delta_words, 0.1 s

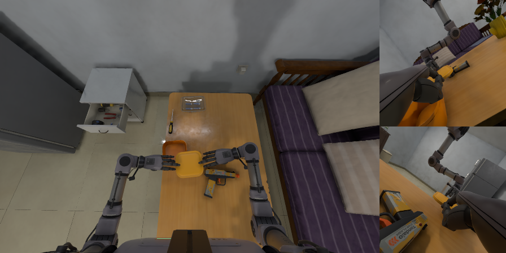R 134 774 68, -45 88 -14, -87 -47 -14, 24, tips 28 79 95, 25 101 126, 5 135 117, -16 102 122, -40 102 103. L -137 774 44, 47 88 -6, -88 47 -1, 21, tips 28 -81 93, 25 -100 126, 5 -134 117, -15 -98 123, -40 -102 103. Base. Head 0 69. Camera 989, 0 93 36, 100 0 0

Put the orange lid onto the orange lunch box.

R left 4 tipaway 0 close 15t500504495i510502499m500499500r489511497 L right 3 away 1 tipaway 0 open 1t501498497i501496499m500500500r499490498 B499503500 E500500
